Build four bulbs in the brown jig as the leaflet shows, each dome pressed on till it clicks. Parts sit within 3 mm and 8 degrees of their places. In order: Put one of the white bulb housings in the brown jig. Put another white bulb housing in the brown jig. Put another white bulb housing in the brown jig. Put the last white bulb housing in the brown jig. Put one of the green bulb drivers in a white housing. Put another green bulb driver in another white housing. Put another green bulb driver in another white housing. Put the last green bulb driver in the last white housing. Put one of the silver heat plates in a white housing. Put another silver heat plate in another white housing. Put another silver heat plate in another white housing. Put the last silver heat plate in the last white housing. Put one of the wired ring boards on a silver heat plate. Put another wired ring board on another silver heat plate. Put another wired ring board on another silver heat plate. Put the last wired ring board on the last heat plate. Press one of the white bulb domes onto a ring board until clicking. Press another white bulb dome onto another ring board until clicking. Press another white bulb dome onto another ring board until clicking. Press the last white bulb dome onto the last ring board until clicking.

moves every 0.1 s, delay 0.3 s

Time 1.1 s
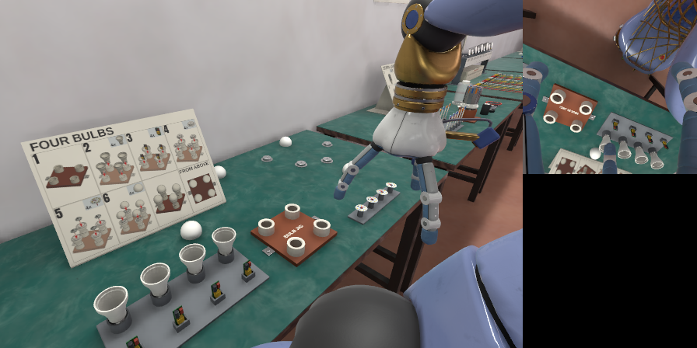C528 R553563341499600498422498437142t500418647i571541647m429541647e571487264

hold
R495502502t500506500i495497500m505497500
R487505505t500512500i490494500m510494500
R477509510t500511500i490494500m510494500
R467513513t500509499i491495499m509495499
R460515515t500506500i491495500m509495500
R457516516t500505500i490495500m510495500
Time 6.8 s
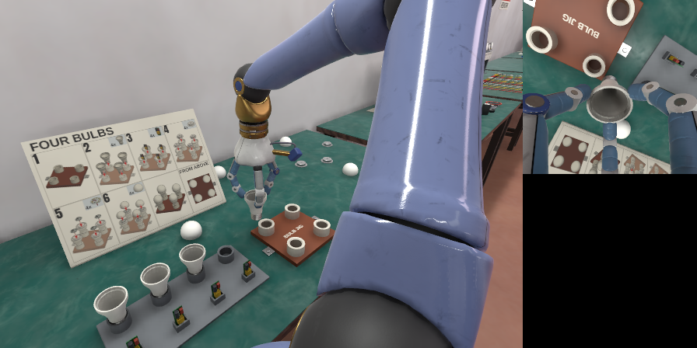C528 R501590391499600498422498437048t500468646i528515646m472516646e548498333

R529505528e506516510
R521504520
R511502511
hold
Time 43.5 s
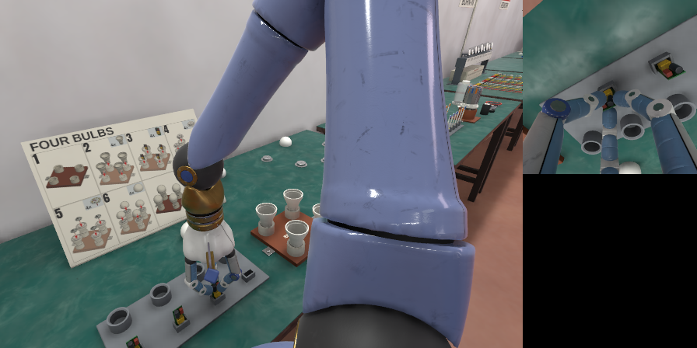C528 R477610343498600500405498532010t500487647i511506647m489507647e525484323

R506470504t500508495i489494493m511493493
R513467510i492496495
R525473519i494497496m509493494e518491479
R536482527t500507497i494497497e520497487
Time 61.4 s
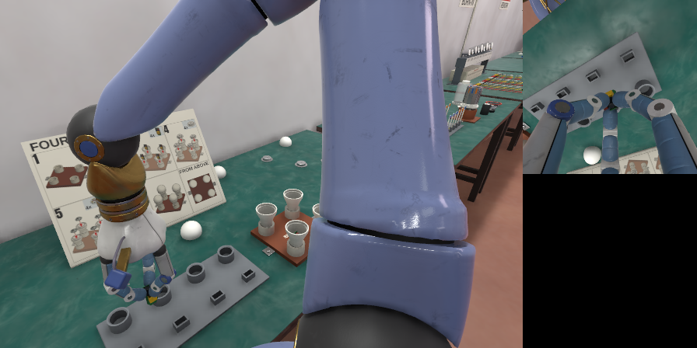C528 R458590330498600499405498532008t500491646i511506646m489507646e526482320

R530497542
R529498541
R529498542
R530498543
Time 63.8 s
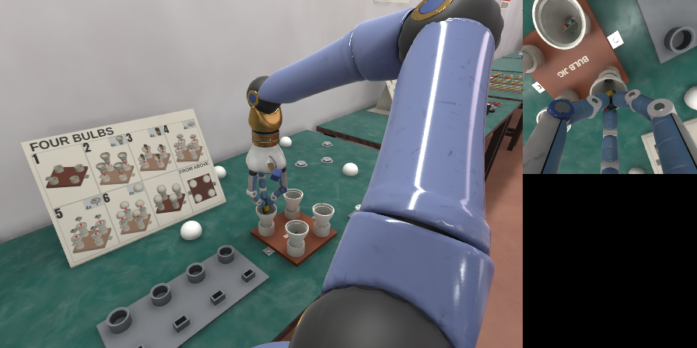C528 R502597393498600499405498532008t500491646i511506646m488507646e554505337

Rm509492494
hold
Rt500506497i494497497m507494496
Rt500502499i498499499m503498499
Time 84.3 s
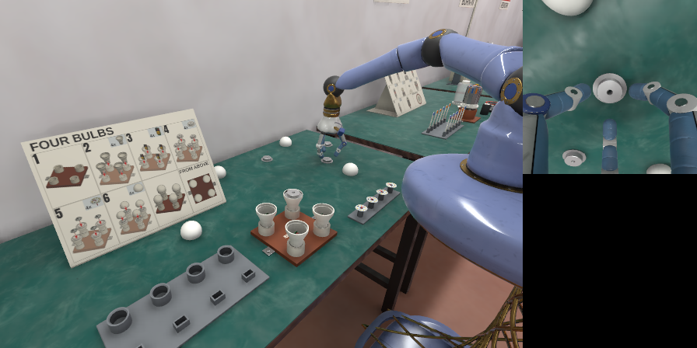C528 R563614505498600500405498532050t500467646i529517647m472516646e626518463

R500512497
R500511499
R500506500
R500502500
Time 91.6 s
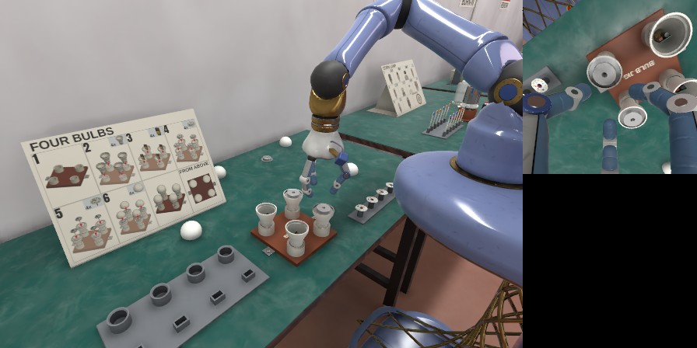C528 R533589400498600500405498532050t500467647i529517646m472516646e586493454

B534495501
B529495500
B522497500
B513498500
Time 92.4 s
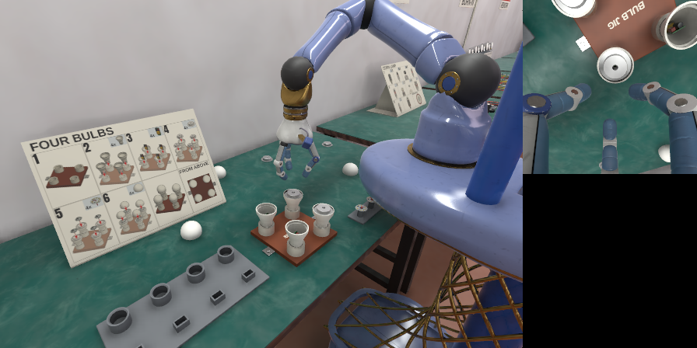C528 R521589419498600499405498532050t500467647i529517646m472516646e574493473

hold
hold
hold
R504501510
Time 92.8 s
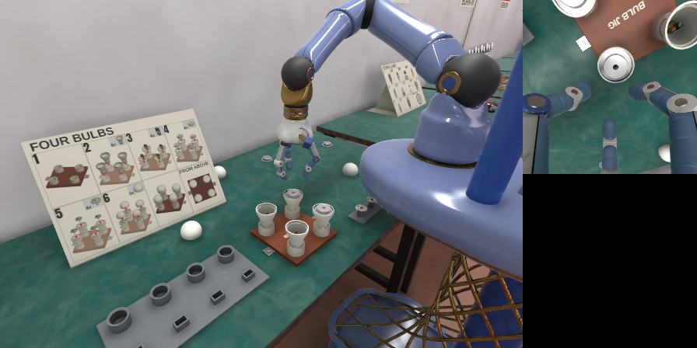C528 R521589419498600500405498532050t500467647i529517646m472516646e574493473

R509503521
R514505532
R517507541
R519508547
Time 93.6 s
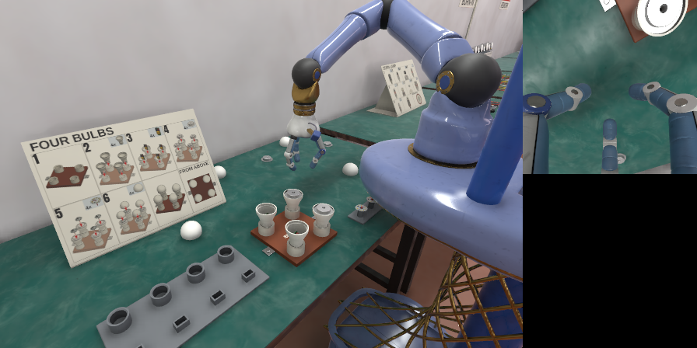C528 R531593443498600499405498532050t500467647i529517646m472516646e596495481

R520508549
R520508549
R520508550
R520508551e525512502
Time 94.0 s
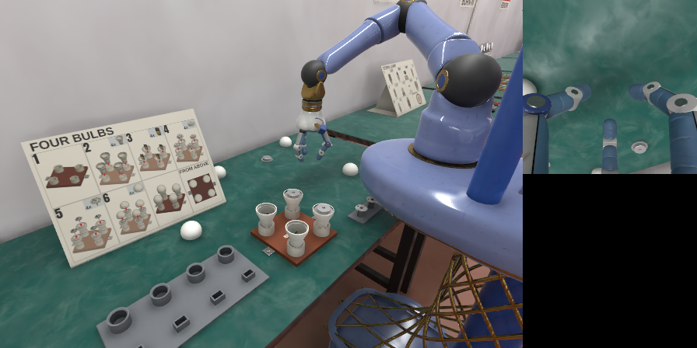C528 R540597465498600499405498532050t500467647i529517646m472516646e612497484

R520509551e522514502
R520509550e517510501
R520508549e509501499
R520508549e504503500
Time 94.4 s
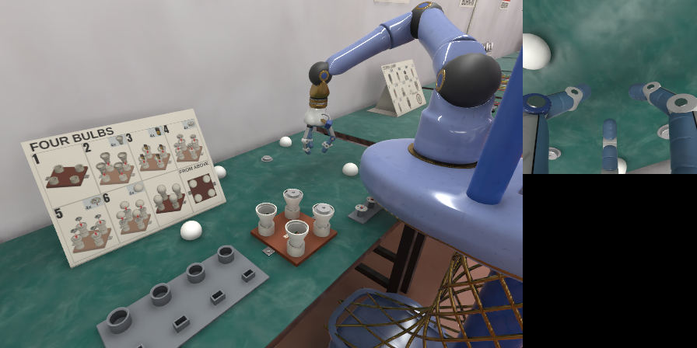C528 R549601488498600499405498532050t500467647i529517646m472516646e623503485

R519508550
R519508550
R520508549e500511503
R520508549e494508503
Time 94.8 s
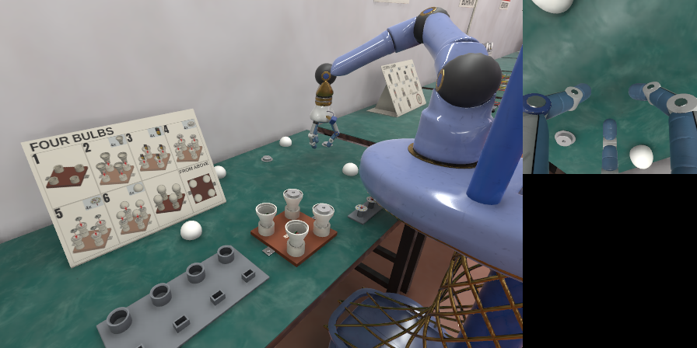C528 R558605510498600499405499532050t500467647i529517646m472516646e627506485

R519507549
R518507547
R516508543
R511511531
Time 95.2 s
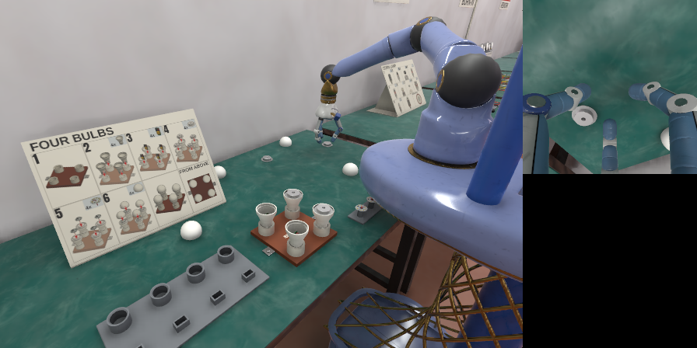C528 R567608532498600498405499532050t500467647i529517646m472516646e626512487

R506513517
R501508507
R499502502
hold
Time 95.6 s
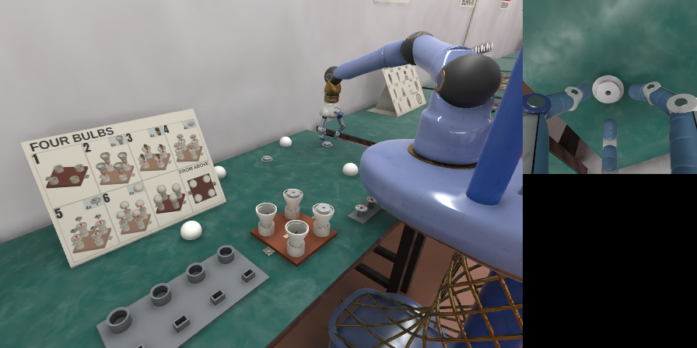C528 R573613546498600499405499532050t500467647i529517646m472516646e623521489

hold
hold
hold
hold
R499500499
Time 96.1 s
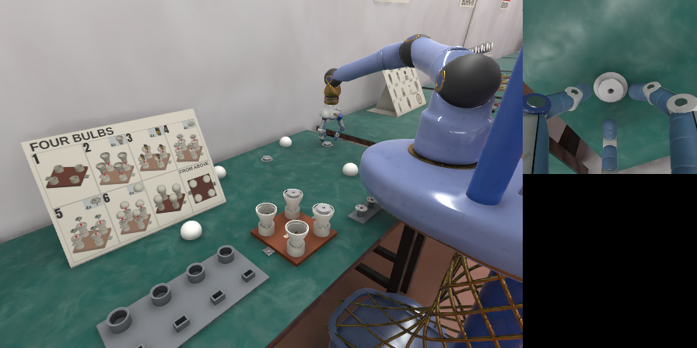C528 R572614547498600500405498532050t500467647i529517646m472516646e622522489

hold
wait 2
R500505498
R500511496e498499500
R501513496e496499501
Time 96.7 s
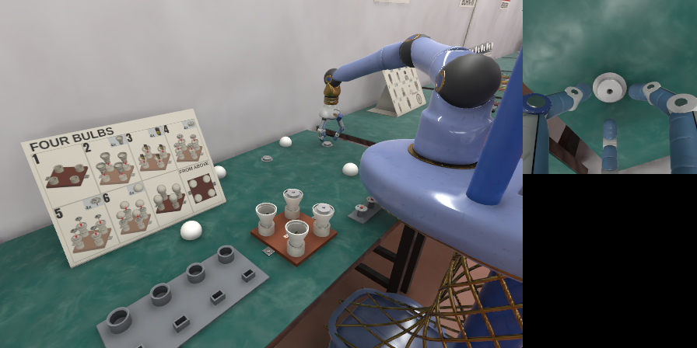C528 R572614547498600500405498532050t500467647i529517646m472516646e622522489

R501511498e496501501
R500507499
hold
hold
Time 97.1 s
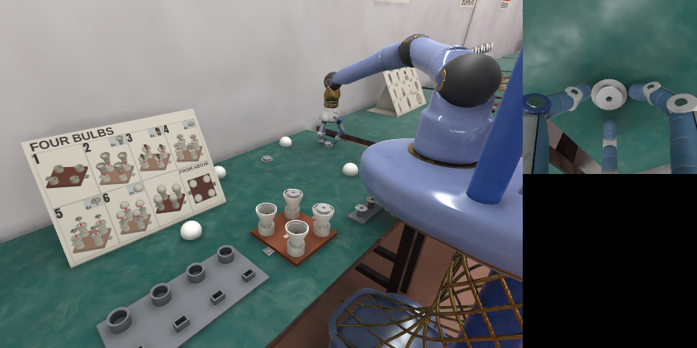C528 R572618545498600499405498532050t500467647i529517646m472516646e621522489

Rt500503500i498499500m502499500
Rt500509500i493496500m507496500
Rt500512500i490494500m510494500
Rt500503500i495497500m504497500
Rt500504498i495497498m505497498
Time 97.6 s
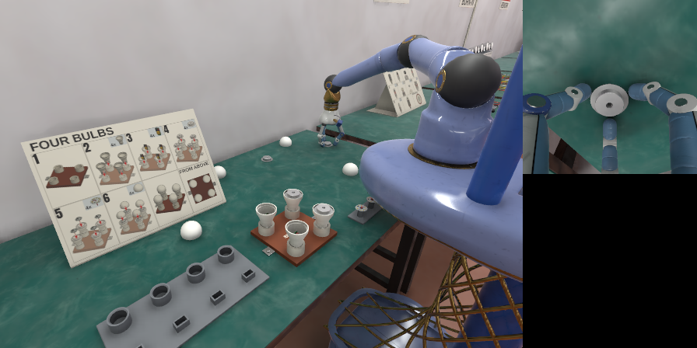C528 R572620545498600500405498532048t500469647i528516646m473516646e621522489

Rt500504498m504497498
R500500499i497498499
R498494494
R495488486500501500500
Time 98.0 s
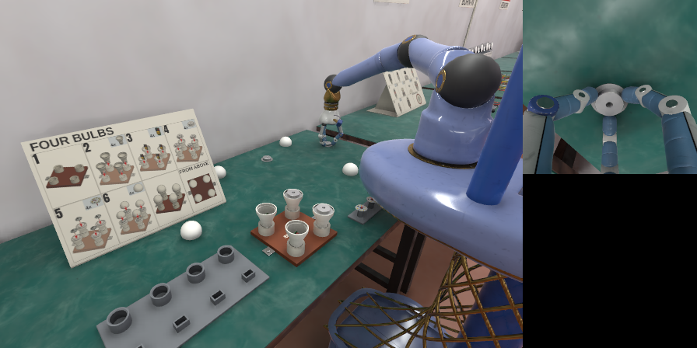C528 R572619545498600500405498532033t500476646i521512646m478512646e621522489

R490485475500504500500
R486483465500506500500
R483482459499507500500
R482482456499508500500
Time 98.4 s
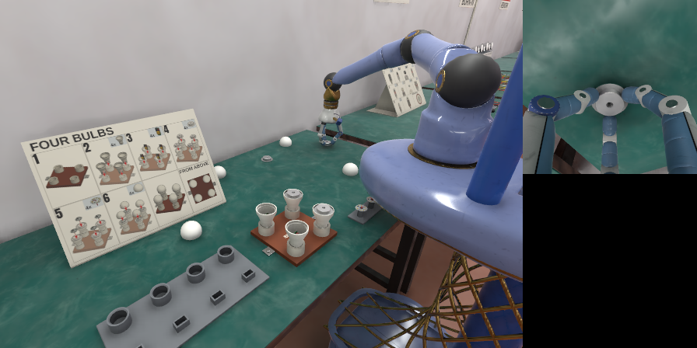C528 R570615539498600500406498534032t500477646i521512646m478512646e623516488

R482482456499509500500
R482482455499509500500
R481482456499509500500
R481482456499509500500
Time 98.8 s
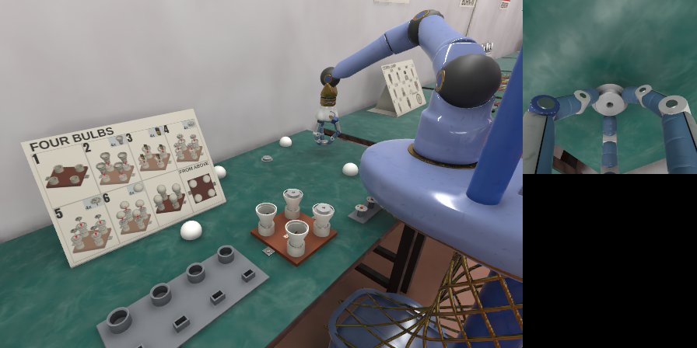C528 R562607520498600501411498545032t500477646i521512646m478512646e623502485

R481482456499509500500
R482482456498509500500
R483482458498508500500
R484484462499507500500
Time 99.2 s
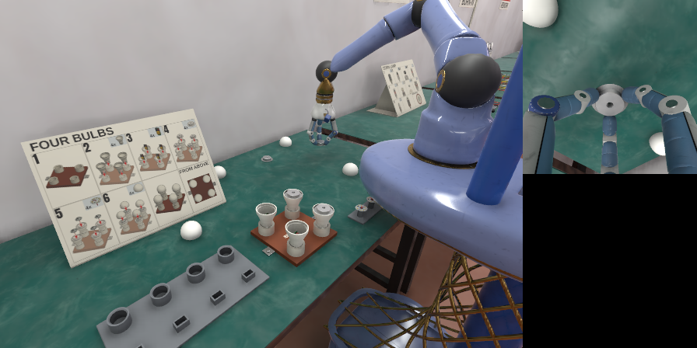C528 R554600501498600501418498557032t500477646i521512646m478512646e619491480

R487488470
R491491480499502500500
R496495491
hold
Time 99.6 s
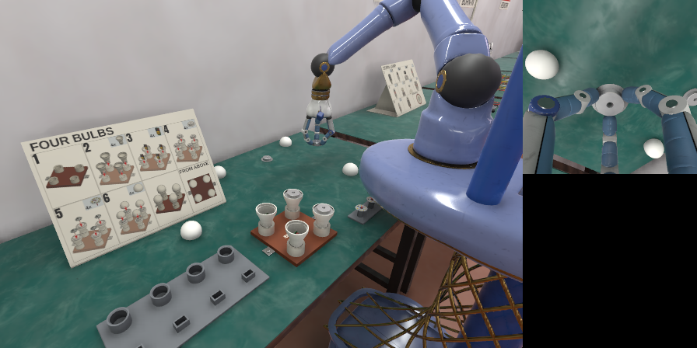C528 R547593484499600501424498565032t500477646i521512646m478512646e614482476

R499500499
hold
R500500500
B500500507
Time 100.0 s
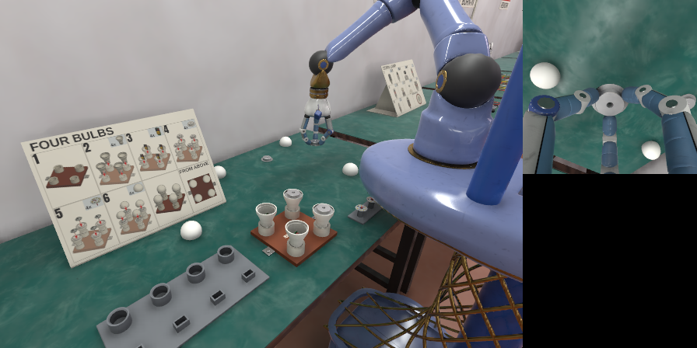C528 R546592482499600500424499566032t500477646i521512646m478512646e613481475

B500500518
B500500531
B500500543
B500500553
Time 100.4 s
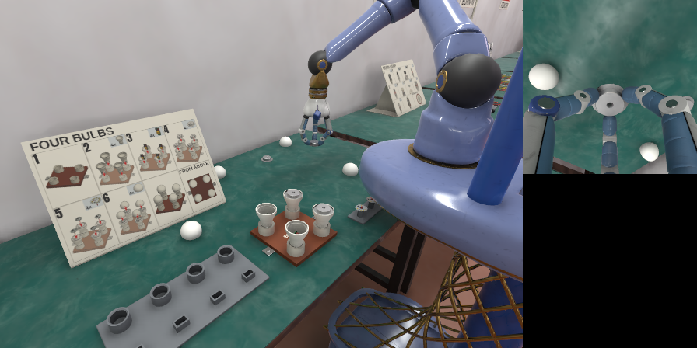C528 R543592479498600500422499563032t500477646i521512646m478512646e611482475

B500500561
B500500568
B500500572
B500500574
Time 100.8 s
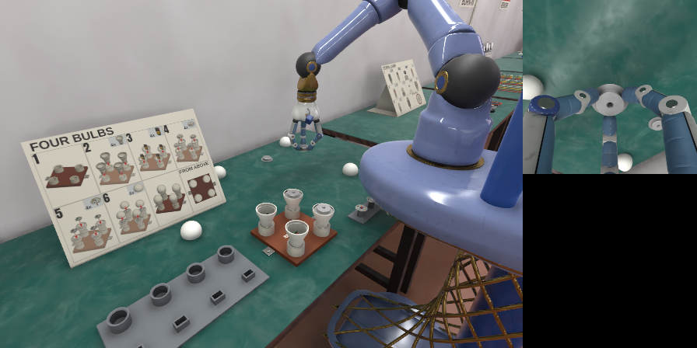C528 R531592467499600500414499551032t500477646i521512646m478512646e598482473

B500500574
B500500571
B500500566
B500500559
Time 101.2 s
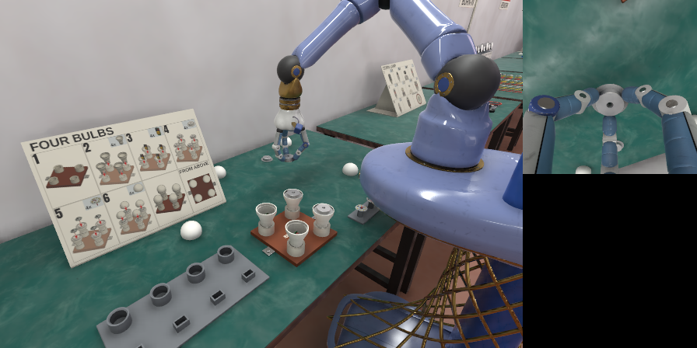C528 R517592445499600500405499530032t500477646i521512646m478512646e581482466

B500500549
B500500538
B500500526
B500500513
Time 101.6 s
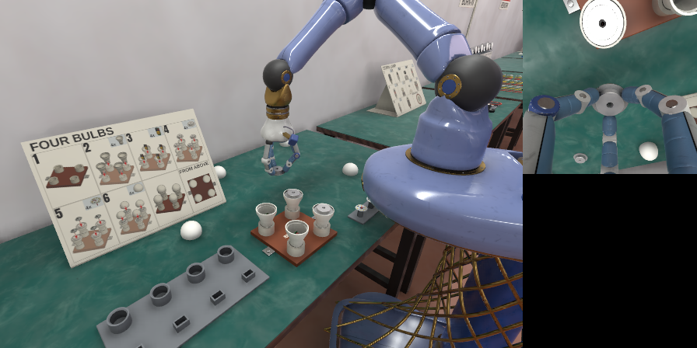C528 R510592425499600499401499512032t500477646i521512646m478512646e569482457

hold
hold
R499500498 B500500500
R496500490500502500500
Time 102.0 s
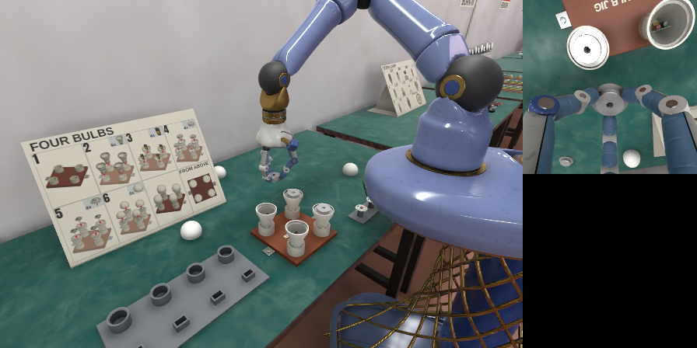C528 R508592420499600499400499507032t500477646i521512646m478512646e566482455

R491501480500503500500
R485502467500505500500
R481502457500508500500
R480502452500510500500
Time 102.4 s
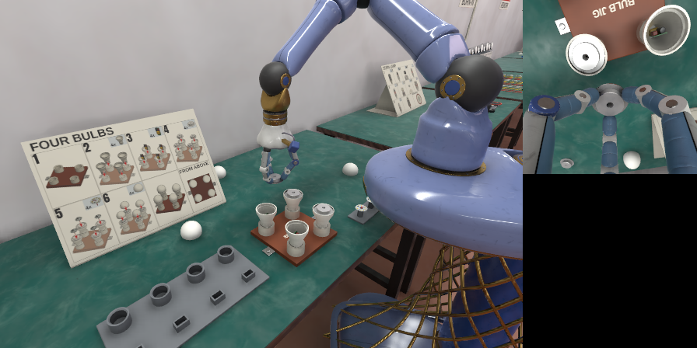C528 R509592415499600499400499509032t500477646i521512646m478512646e564481452

R480502450500510500500
R480502451499509500500
R481503453499508501500e471505496
R485502464500506501500e478508499
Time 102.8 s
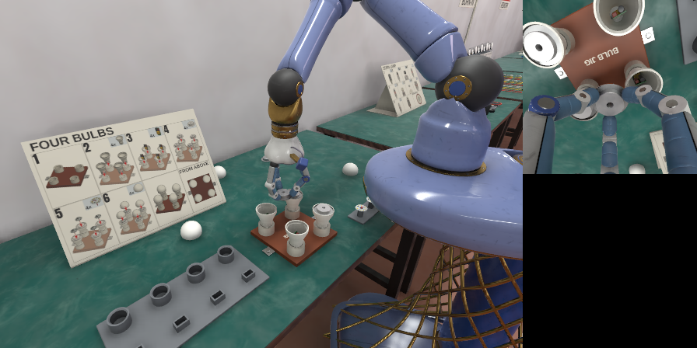C528 R515593393498600500403498523032t500477646i521512646m478512646e556477440

R490501477e484505498
R495500488499501500500e492502498
hold
R500500500
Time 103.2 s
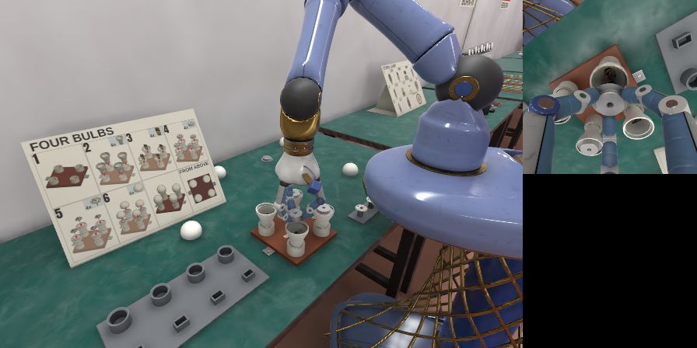C528 R519594377498600500405498532032t500477646i521512646m478512646e548479432

hold
R500501500
R500505499
R500508499e497510506
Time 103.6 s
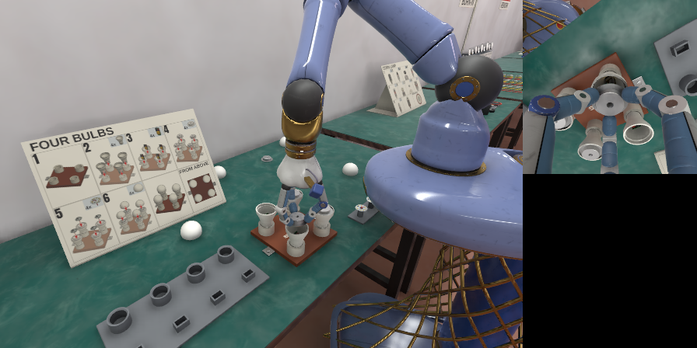C528 R519594375499600500405499532032t500477646i521512646m478512646e548479432

R500510499e498513509
R500509500e498512508
R500506499e498507505
hold
